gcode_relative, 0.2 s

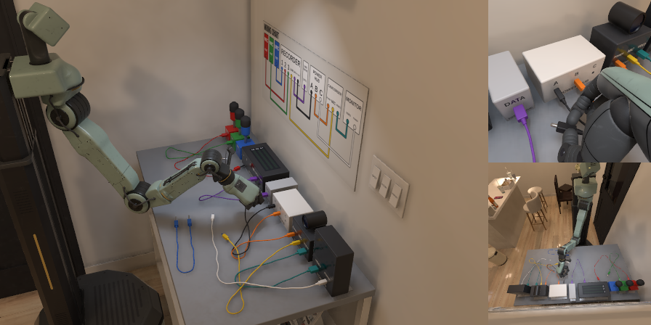R 668 -227 862, 25 42 -87, 63 -75 -19, 0, tips 21 42 128, 25 68 131, 8 54 76, -13 51 67. Base. Camera 211 -1566 1894, 26 81 -52, 95 -32 -1

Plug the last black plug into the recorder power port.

G91 G1 X1.4 Y19.2 Z-0.3 A0.7 B1.0 C-6.5 S0.1
